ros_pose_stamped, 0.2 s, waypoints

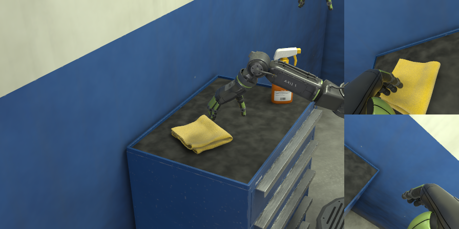R 357 59 336, 0 0 -100, 100 0 0, 96, tips 15 -12 123, 21 106 124, 4 106 125, -13 107 122, -28 104 102. L 451 628 112, 1 -16 -99, -93 -37 6, 83, tips 15 2 125, 21 -96 126, 4 -96 126, -13 -97 122, -28 -97 106. Camera -159 1861 867, 49 -72 -48, -84 -54 -6
right_pose: {position: {x: 0.3565, y: 0.0588, z: 0.3364}, orientation: {x: -0.707, y: -0.707, z: 0.001, w: 0.000}}
right_gripper: {position: 0.0960}
right_thumb: {thumb_x: 0.0149, thumb_y: -0.0120, thumb_z: 0.1231}
right_index: {index_x: 0.0211, index_y: 0.1056, index_z: 0.1242}
right_middle: {middle_x: 0.0039, middle_y: 0.1063, middle_z: 0.1253}
right_ring: {ring_x: -0.0126, ring_y: 0.1067, ring_z: 0.1216}
right_little: {little_x: -0.0282, little_y: 0.1043, little_z: 0.1022}
left_pose: {position: {x: 0.4511, y: 0.6282, z: 0.1121}, orientation: {x: 0.827, y: -0.556, z: 0.047, w: 0.065}}
left_gripper: {position: 0.0826}
left_thumb: {thumb_x: 0.0151, thumb_y: 0.0015, thumb_z: 0.1252}
left_index: {index_x: 0.0211, index_y: -0.0959, index_z: 0.1257}
left_middle: {middle_x: 0.0038, middle_y: -0.0964, middle_z: 0.1255}
left_ring: {ring_x: -0.0129, ring_y: -0.0972, ring_z: 0.1217}
left_little: {little_x: -0.0277, little_y: -0.0970, little_z: 0.1057}

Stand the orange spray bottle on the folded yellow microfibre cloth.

right_pose: {position: {x: 0.3568, y: 0.0590, z: 0.3363}, orientation: {x: -0.707, y: -0.707, z: 0.001, w: 0.000}}
left_pose: {position: {x: 0.4532, y: 0.5959, z: 0.1199}, orientation: {x: 0.792, y: -0.594, z: 0.080, w: 0.117}}
left_gripper: {position: 0.0805}
left_thumb: {thumb_x: 0.0151, thumb_y: -0.0028, thumb_z: 0.1258}
left_index: {index_x: 0.0211, index_y: -0.0931, index_z: 0.1263}
left_middle: {middle_x: 0.0038, middle_y: -0.0933, middle_z: 0.1256}
left_ring: {ring_x: -0.0129, ring_y: -0.0949, ring_z: 0.1217}
left_little: {little_x: -0.0277, little_y: -0.0955, little_z: 0.1067}
